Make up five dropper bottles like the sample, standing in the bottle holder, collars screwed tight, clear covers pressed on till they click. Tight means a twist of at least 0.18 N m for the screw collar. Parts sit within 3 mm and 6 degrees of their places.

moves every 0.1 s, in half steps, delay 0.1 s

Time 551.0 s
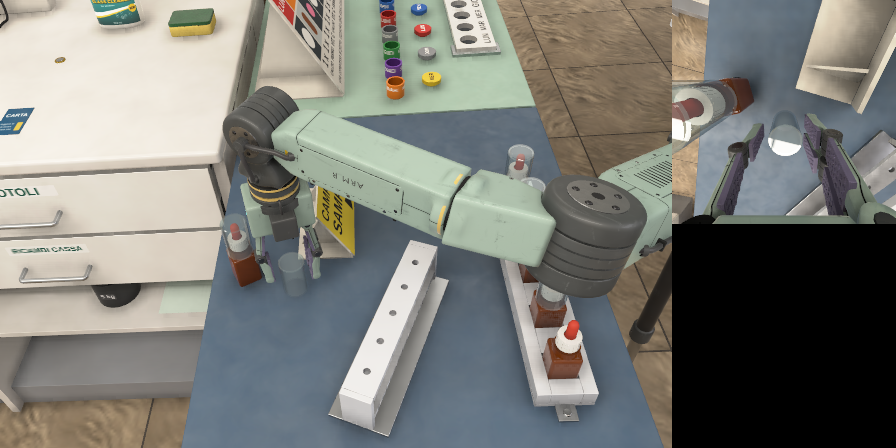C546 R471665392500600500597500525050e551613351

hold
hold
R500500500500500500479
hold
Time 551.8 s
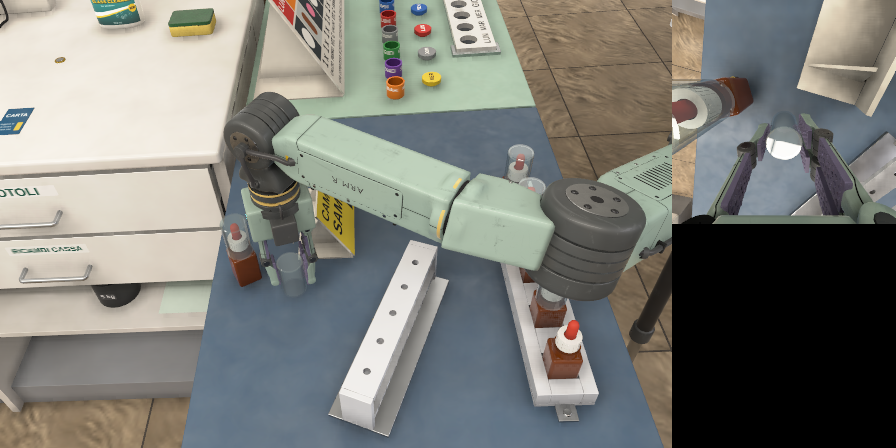C546 R471667392500600500597500525036e551614351

hold
hold
R500498500500500500490
hold
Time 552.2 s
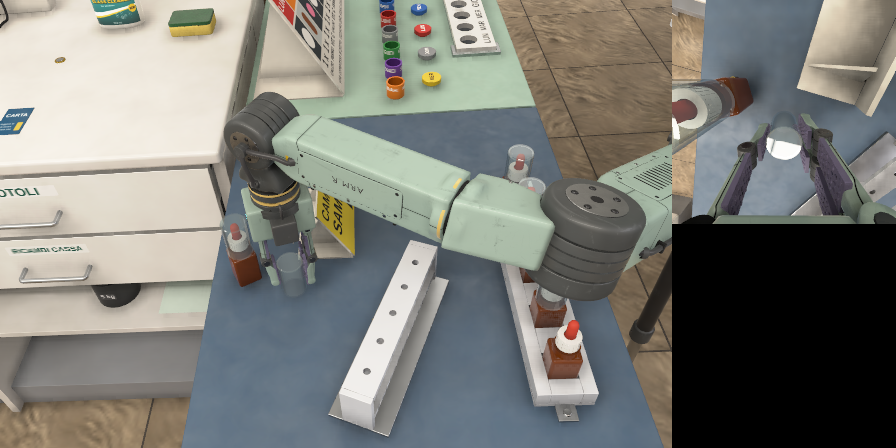C546 R471667392500600500597500525035e551614351

hold
hold
hold
hold
R503484501
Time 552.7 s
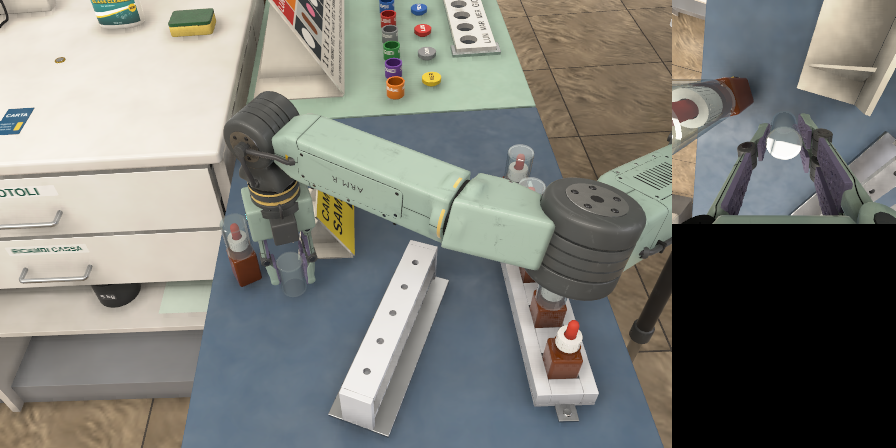C546 R471666392500600500597500525035e551613351

R504466500
R504446498
R503434496
R505420497
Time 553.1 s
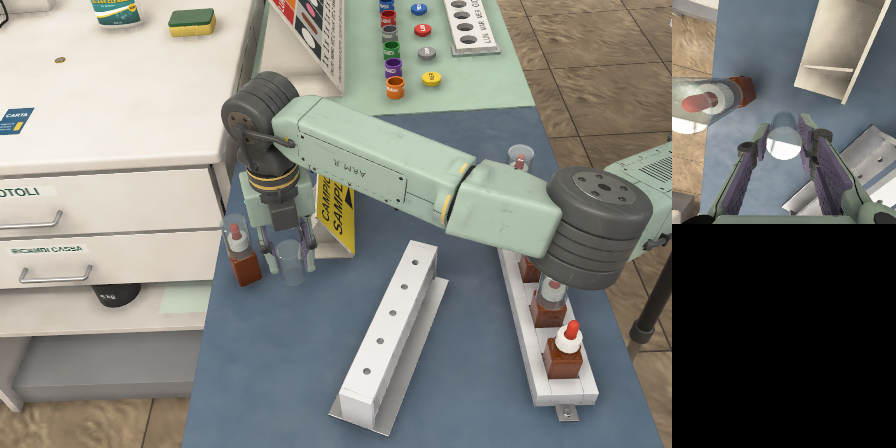C546 R472660392499600500597501525035e552610352

R511414495500504500500
R525414488500508500500
R539422479499510498500
R550436471499510498500
